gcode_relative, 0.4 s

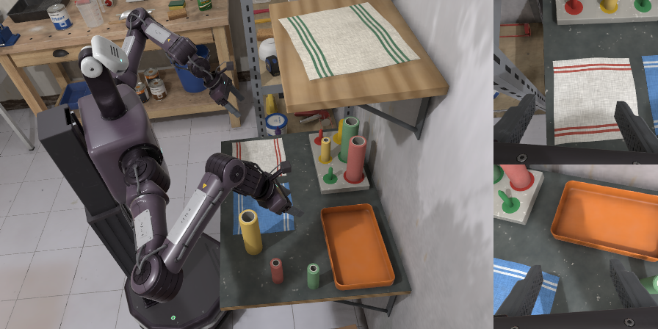R 421 -407 226, 60 -2 -80, -4 -100 -1, 72. L 463 83 224, 49 -28 -83, -50 -86 0, 85. Base. Camera 125 -1017 1114, 20 66 -72, 91 -40 -12

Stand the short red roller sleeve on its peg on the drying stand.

T1 G91 G1 X-59.4 Y-55.5 Z-9.8 A-0.1 B1.7 C-1.9 S71.7
